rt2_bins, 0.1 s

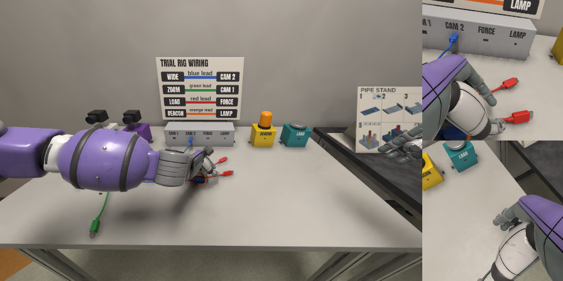R 419 -344 242, 5 66 -75, 61 -62 -50, 96, tips 15 -12 123, 21 106 124, 4 106 125, -13 107 122. L 573 -8 42, 20 -61 -77, -95 -32 0, 11, tips 15 -28 124, 15 -65 126, 7 -43 74, -10 -40 66. Base. Camera 203 1 391, 85 1 -52, 1 -100 0

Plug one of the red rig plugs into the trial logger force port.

0 128 128 128 128 128 128 0 128 128 128 128 128 128 128 128 128 128 128 128 129 126 128 128 128 128 224 128 128 128 128 128 128 128 128 128 128 128 128 128 128 128
